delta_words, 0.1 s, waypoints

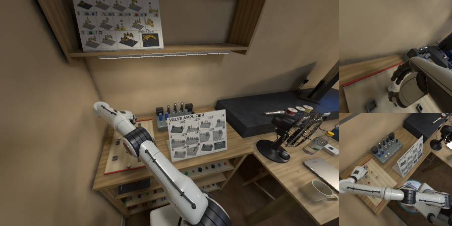R -347 665 698, 0 100 6, 73 -4 69, 34, tips 21 39 177, 34 94 178, 9 94 178, -14 57 94, -30 55 85. Base. Camera 1545, 0 61 79, 100 0 0

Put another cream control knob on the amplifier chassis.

R right 1 down 6 close 1t500500500i500500500m500500500r500501499l501500499 B500500500
